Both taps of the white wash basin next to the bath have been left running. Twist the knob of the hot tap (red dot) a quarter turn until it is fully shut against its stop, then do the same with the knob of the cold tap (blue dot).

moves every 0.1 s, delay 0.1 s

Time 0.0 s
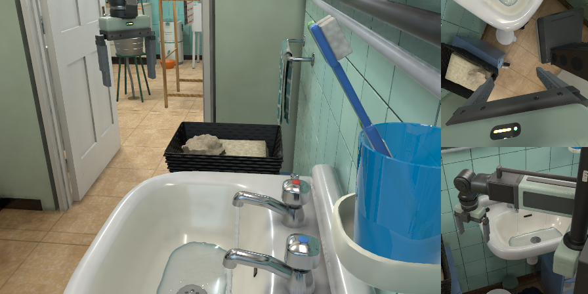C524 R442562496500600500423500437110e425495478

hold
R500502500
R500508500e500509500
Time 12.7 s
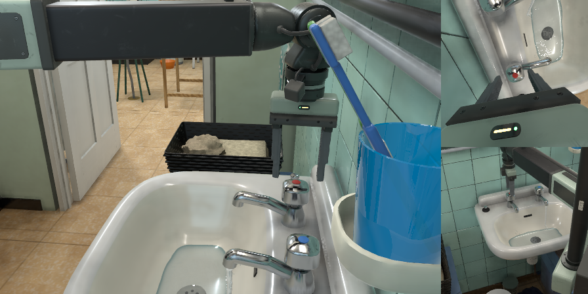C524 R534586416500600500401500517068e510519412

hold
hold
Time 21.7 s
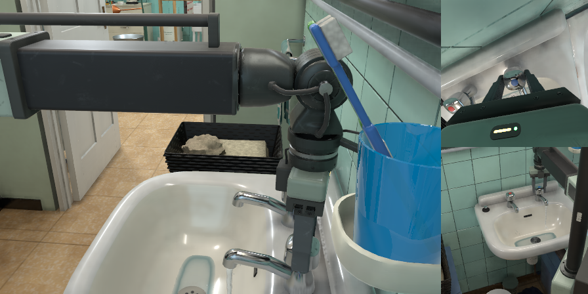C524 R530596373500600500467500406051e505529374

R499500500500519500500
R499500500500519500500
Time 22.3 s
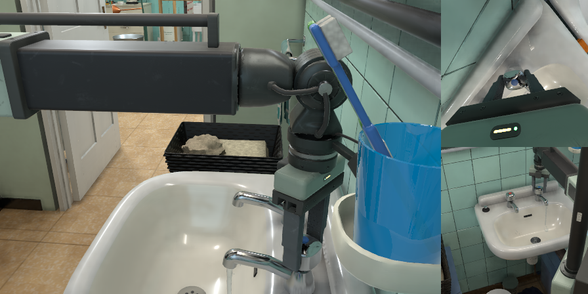C524 R530596373500600500431500427051e505529374

R499500500500519500500
R499500500500519500500
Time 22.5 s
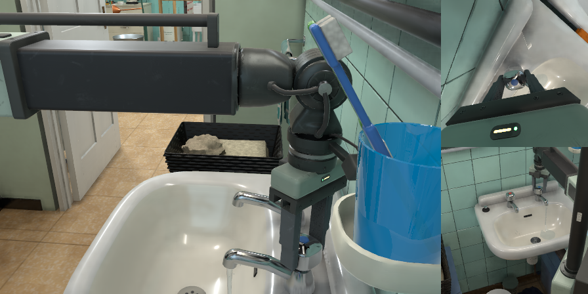C524 R530596372500600500422500438051e505529374

R499500500500519500500
R499500500500519500500
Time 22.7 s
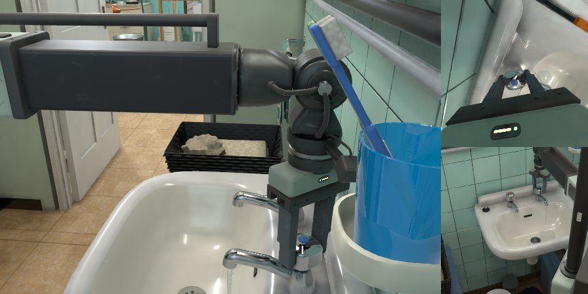C524 R530596372500600500414500450051e505529374

R500500500500518500500
R500500500500518500500
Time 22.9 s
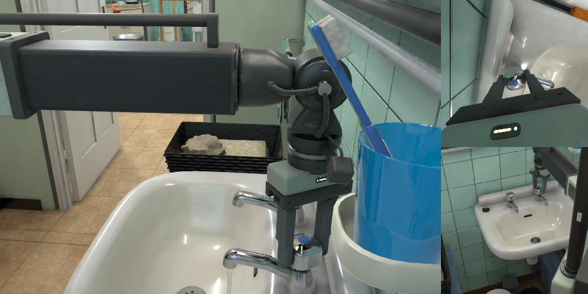C524 R530596372500600500407500462051e505529374

R500500500500519500500
R500500500500518500500
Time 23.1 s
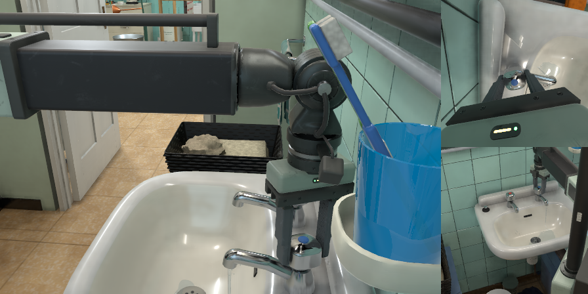C524 R530596372500600500403500475051e505529374

R500500500500516500500
R500500500500515500500
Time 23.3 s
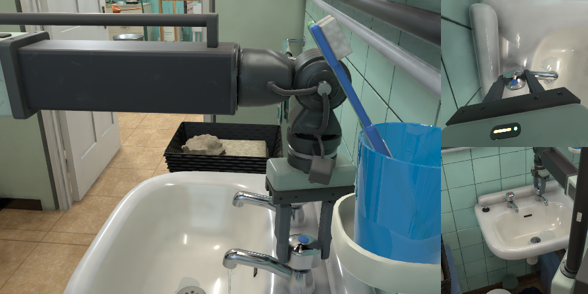C524 R530596372500600500401500488051e505529374

R500500500500514500500
R500500500500512500500
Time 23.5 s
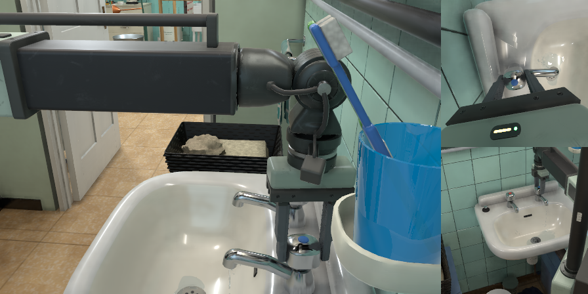C524 R530596372500600500400500499051e505529374

R500500500500510500500
R501500500500508500500
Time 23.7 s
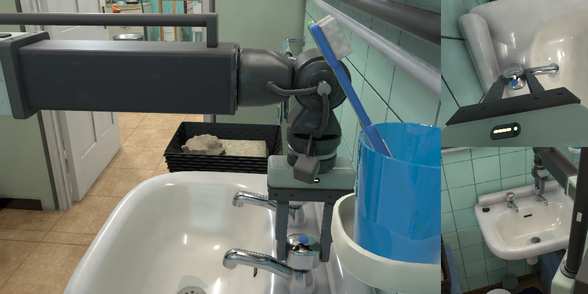C524 R530596372500600500400500508051e505529374

R501500500500506500500
R501500500500506500500
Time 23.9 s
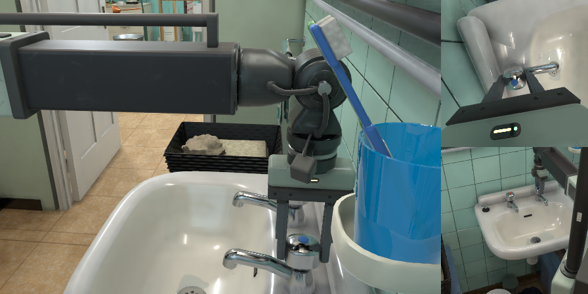C524 R530596372500600500401500511051e505529374

R500500501500506500500
hold
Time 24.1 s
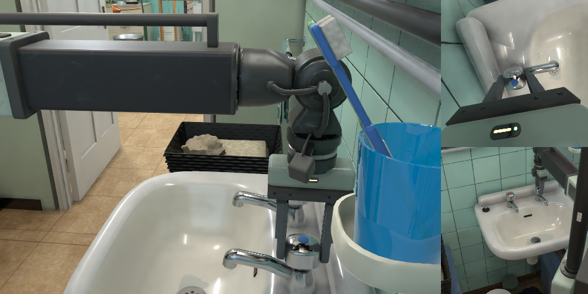C524 R530596372500600500401500513051e505529374

hold
R501500500500503500517
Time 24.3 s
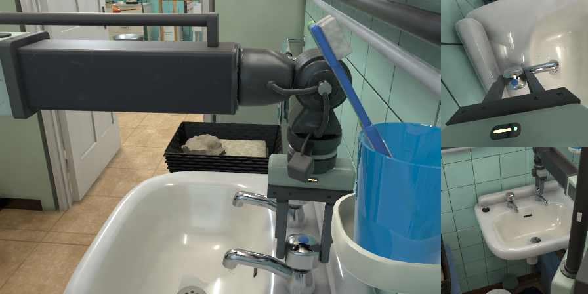C524 R530596372500600500401500514052e505529375

hold
hold
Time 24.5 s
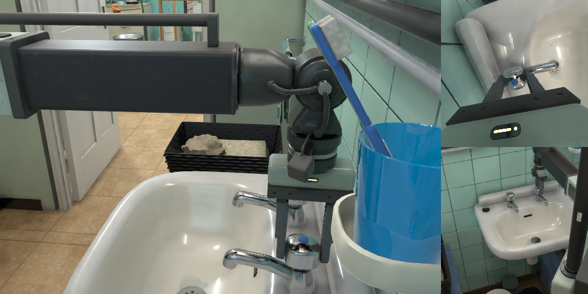C524 R530596372500600500401500514052e505529375

hold
hold
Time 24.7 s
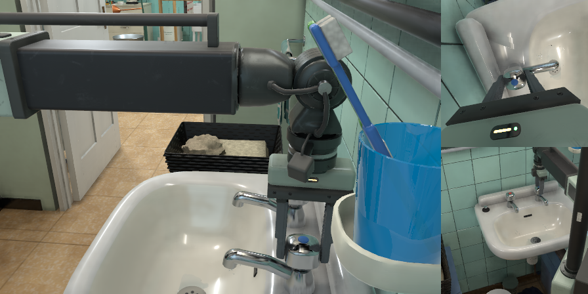C524 R530596372500600500401500515057e505529375

R500500500
hold
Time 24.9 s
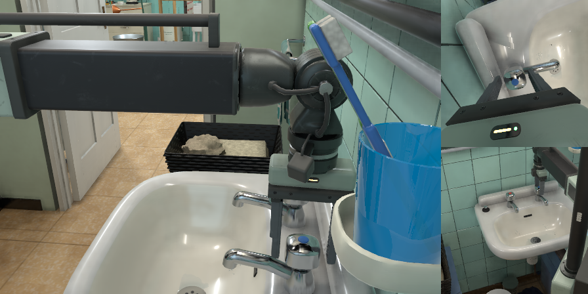C524 R530596372500600500401500516069e505529375

hold
hold
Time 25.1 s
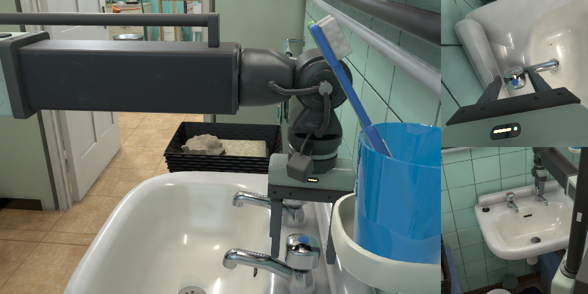C524 R530596372500600500401500517069e505529375

R500495500e499495499
R500487500e499487500
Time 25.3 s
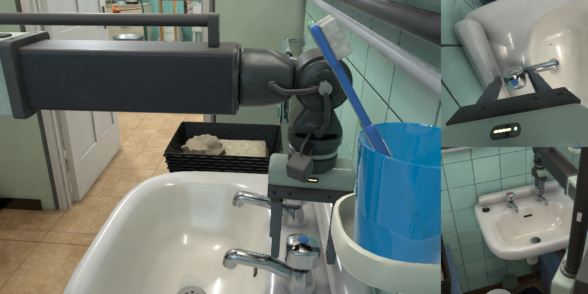C524 R530596372500600500401500517069e505529375

R500478500e499481500
R499475500e499478500
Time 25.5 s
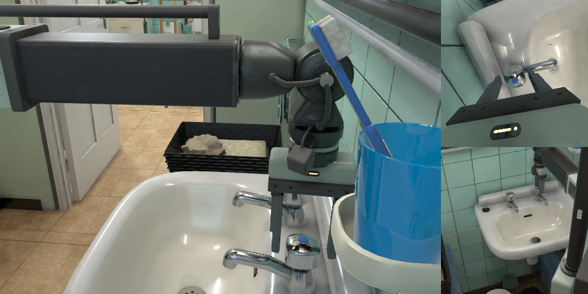C524 R530593372500600500401500517069e505527375

R500476500e499478500
R500481500e500481500
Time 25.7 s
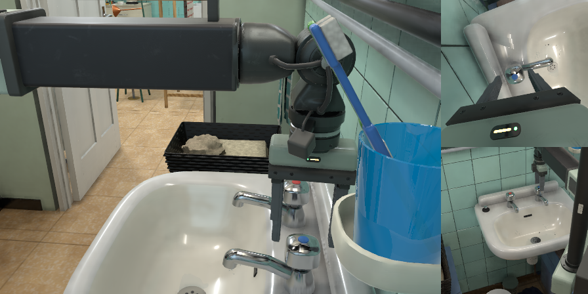C524 R530588372500600500401500517069e505522375

R500490500e500490500
hold
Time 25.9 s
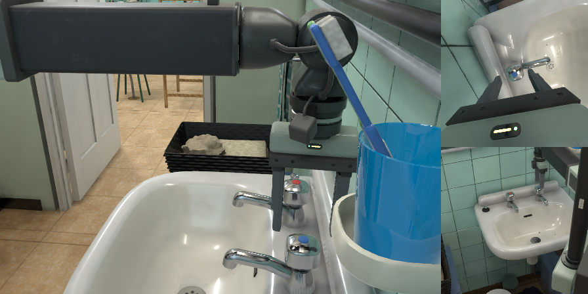C524 R530584372500600500401500517069e505517375

hold
R495500501500500500540
